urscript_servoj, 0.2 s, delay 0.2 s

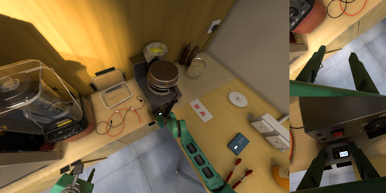R joints -4 -33 10 125 155 73 166, 414 -221 22, 64 -2 -77, -3 -100 0, 55. L joints -1 -53 39 138 140 118 86, 315 231 167, 47 0 -88, -72 -57 -38, 56. Torso joints 284. Base. Camera 258 -31 689, 43 -23 -88, -47 -88 0
servoj([-0.0723, -0.5713, 0.1694, 2.1809, 2.7124, 1.2793, 2.8966]) # right
rq_move(119) # right
servoj([-0.0202, -0.9220, 0.6765, 2.4057, 2.4406, 2.0587, 1.5060]) # left
rq_move(118) # left
set_torso([0.284])
set_base([0.000, 0.000, 0.0000])

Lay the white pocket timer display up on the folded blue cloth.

servoj([-0.0882, -0.7113, 0.1959, 2.3443, 2.6924, 1.3700, 2.8524]) # right
rq_move(134) # right
